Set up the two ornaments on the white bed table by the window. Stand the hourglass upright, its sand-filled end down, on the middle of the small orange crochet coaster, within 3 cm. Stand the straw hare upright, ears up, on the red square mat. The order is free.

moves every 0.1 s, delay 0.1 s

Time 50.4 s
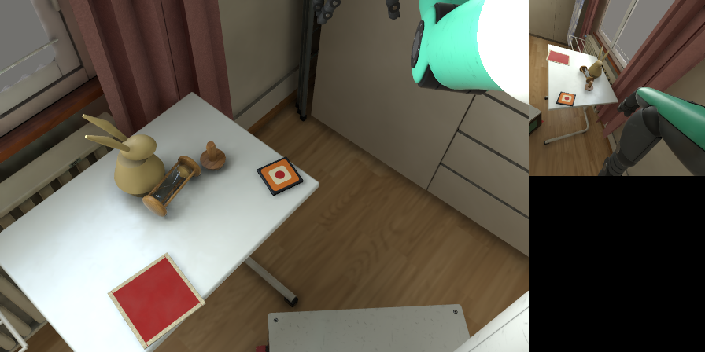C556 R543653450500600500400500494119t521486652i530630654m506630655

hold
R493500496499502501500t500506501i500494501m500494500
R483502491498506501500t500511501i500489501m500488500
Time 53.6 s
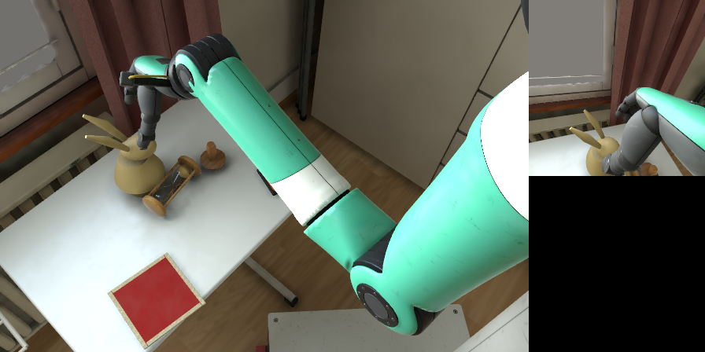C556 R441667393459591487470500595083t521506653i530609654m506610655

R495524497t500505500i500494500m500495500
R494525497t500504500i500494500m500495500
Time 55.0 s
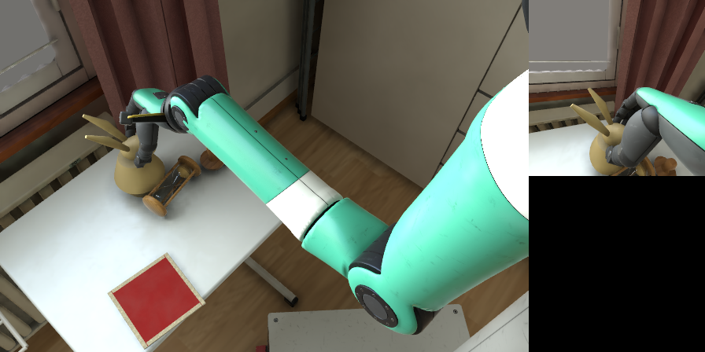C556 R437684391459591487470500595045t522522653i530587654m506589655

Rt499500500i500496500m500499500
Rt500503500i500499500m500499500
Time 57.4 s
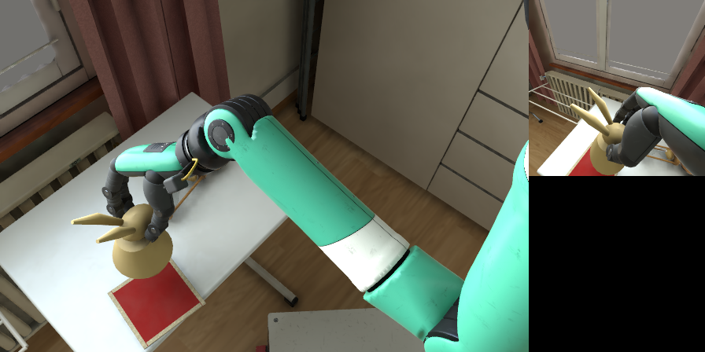C556 R448670338477591465416500554041t522525653i530585654m506587654

R504519476499491500500
R502520485499494500500
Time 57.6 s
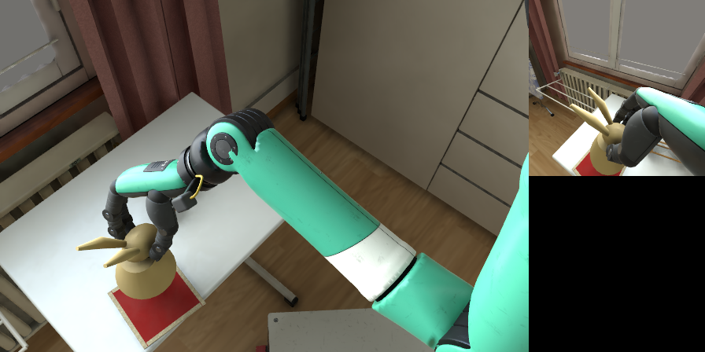C556 R449674332480591463412500547041t522525653i530585654m506587654

R501519493
R501513498
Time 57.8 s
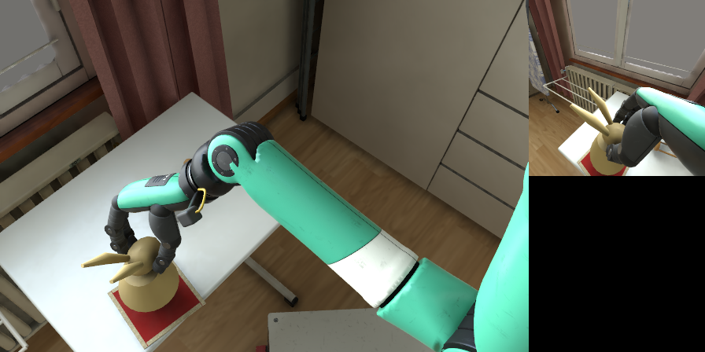C556 R449679330481590462411500545041t522525653i530585654m506587654

hold
hold
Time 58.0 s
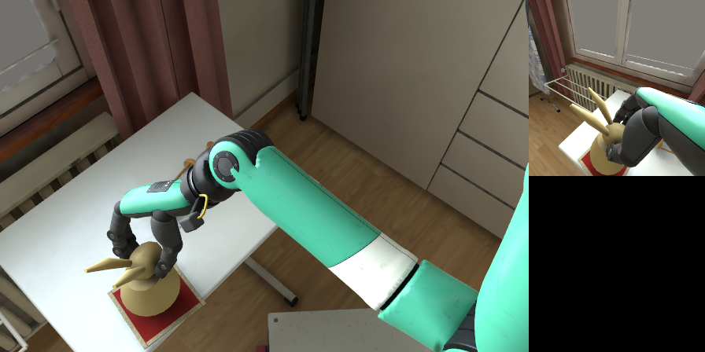C556 R449680330481590462411500545041t522525653i530585654m506587654

hold
R500501500
R499503500
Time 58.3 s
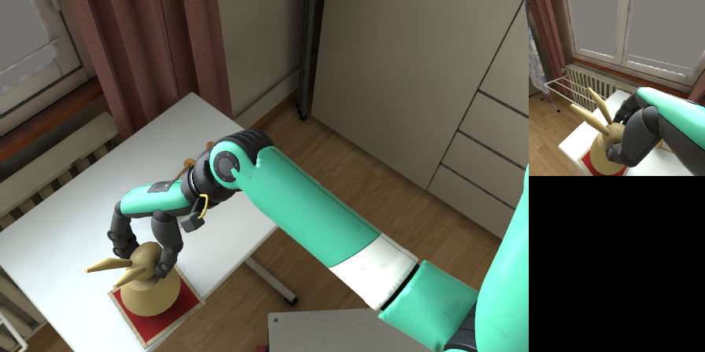C556 R450680330481590462411500545041t522525653i530585654m506587654

R499505500
R500505500
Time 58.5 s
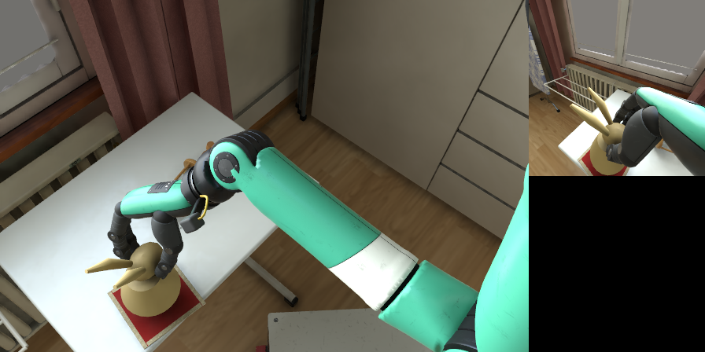C556 R449681330481590462411500545041t522525653i530585654m506587654

R501504500
R500504500
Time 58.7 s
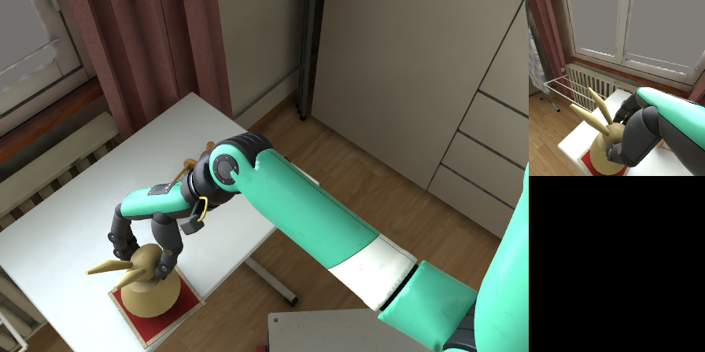C556 R449682330481590462411500545041t522525653i530585654m506587654

R500503500
R500501500
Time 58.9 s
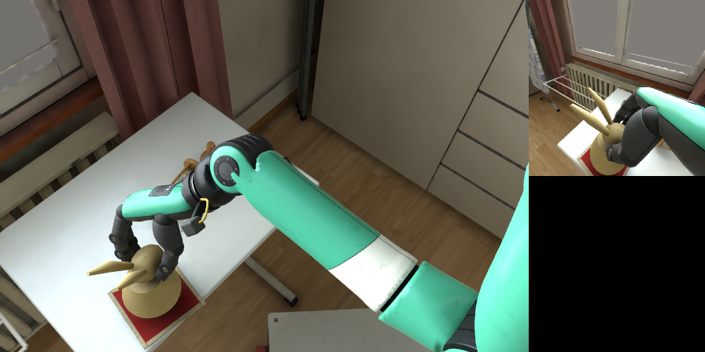C556 R449683330481590462411500545041t522525653i530585654m506587654

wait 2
R500500500t500511499i499494499m500496499
Rt500503500i500498500m500499500
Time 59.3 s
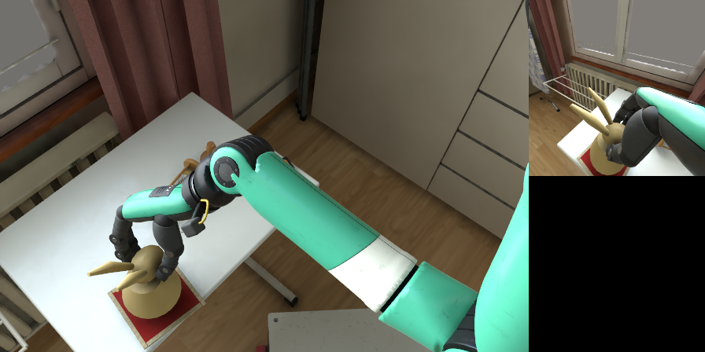C556 R449683330481590462411500545041t522525653i530585654m506587654

Rt500499500i500501500m500501500
Rt500499500i500501500m500502500
Rt500499500i500502500m500502500
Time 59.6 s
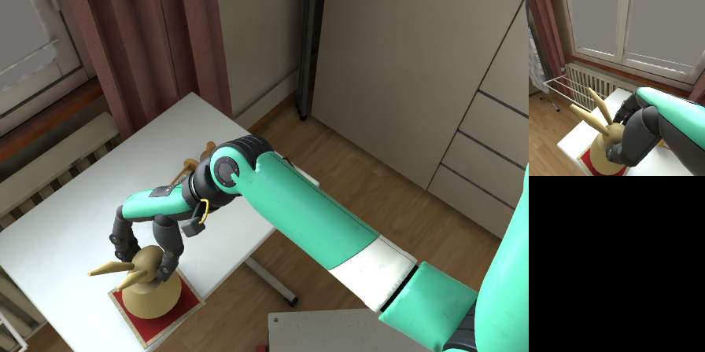C556 R449683330481590462411500545044t521523653i530586655m505588655

Rt500498500i500503500m500502500
Rt500494500i500509500m500507500
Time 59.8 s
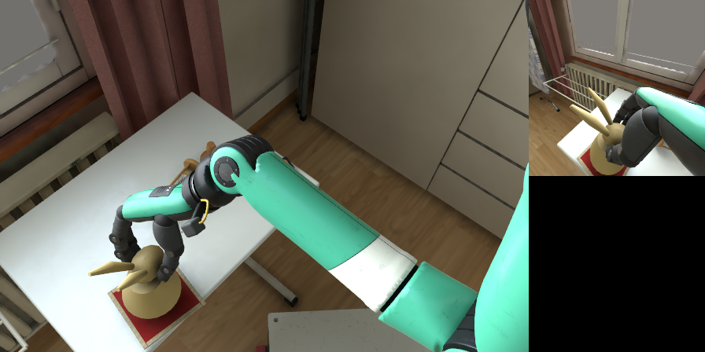C556 R449683330481590462411500545045t521522653i530587655m505589655

Rt500489500i500514500m500512500
Rt500487500i500516500m500515500
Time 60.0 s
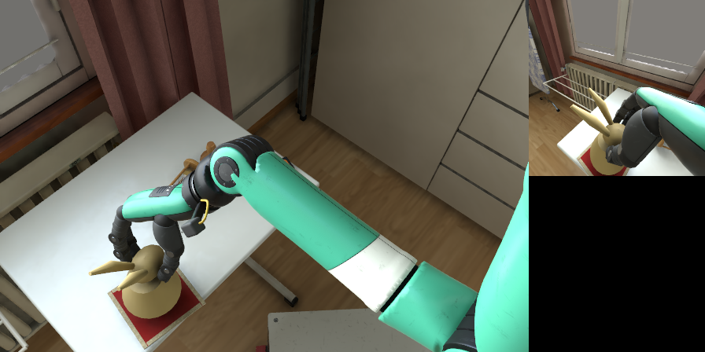C556 R449683330481590462411500545053t521519653i530592655m505593655

Rt500492500
Rt500497500
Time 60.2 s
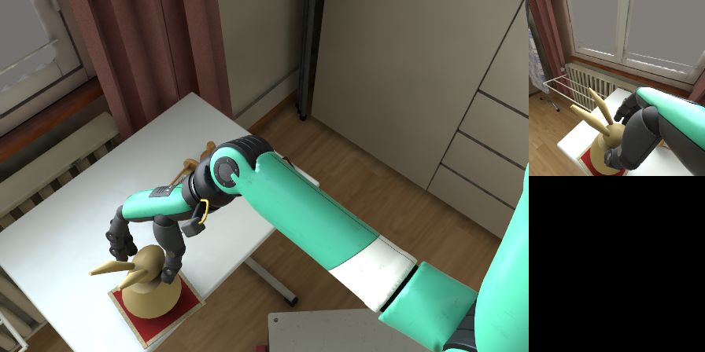C556 R449683330481590462411500545074t521510653i530604655m505604655

hold
hold
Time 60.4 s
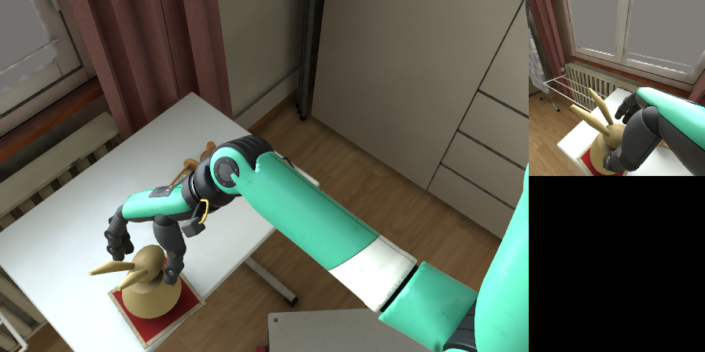C556 R449683330481590462411500545076t521509653i530606655m505606655

hold
R501488502t500497500i500503500m500503500
R502476505
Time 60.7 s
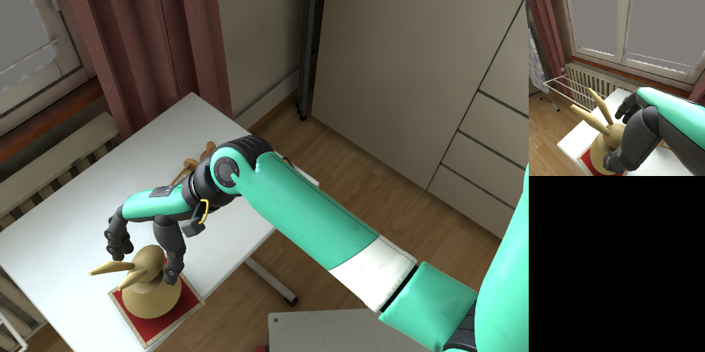C556 R450680331481590462411500545079t521508653i530607655m505607655

R504468510502500500500i500503500
R504467516504500498500
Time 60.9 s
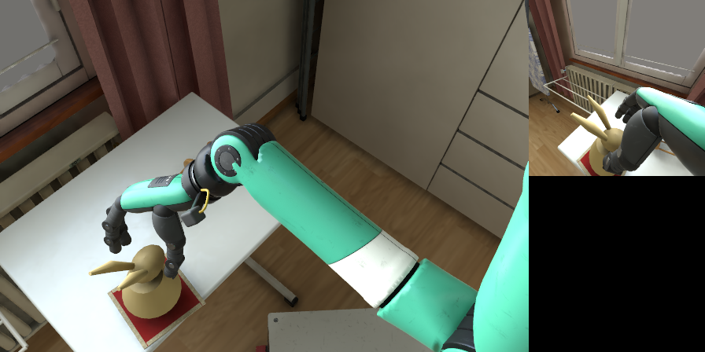C556 R451672334481591464411499546081t521507653i530609655m505608655

R502483526508501496500
R500504535513502494500
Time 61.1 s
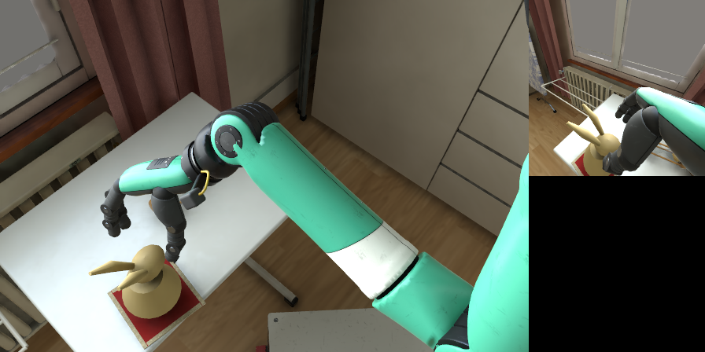C556 R451670338483593468411499546082t521507653i530609655m505608655

R499517538516502493500
R499522537517502492500
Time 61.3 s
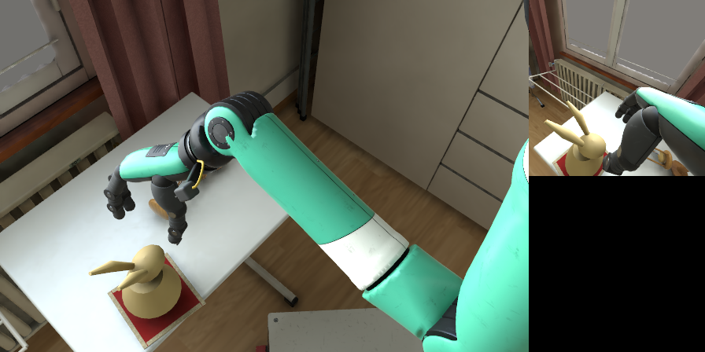C556 R451675349488598483412498548082t521507653i530609655m505609655

R498524536517503492500
R498524535516503493500
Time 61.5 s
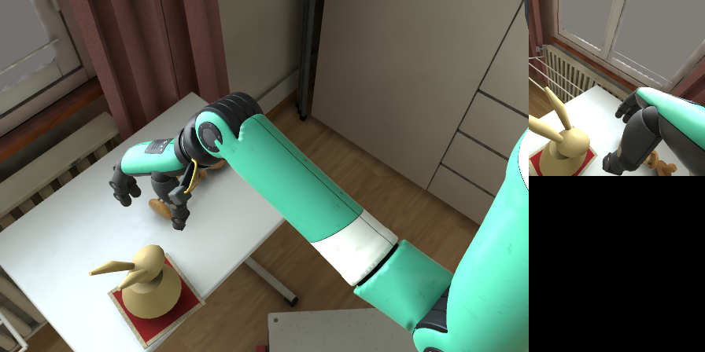C556 R451679356493599492413497549082t521507653i530609655m505609655

R499522532515502494500
R499520528514502495500
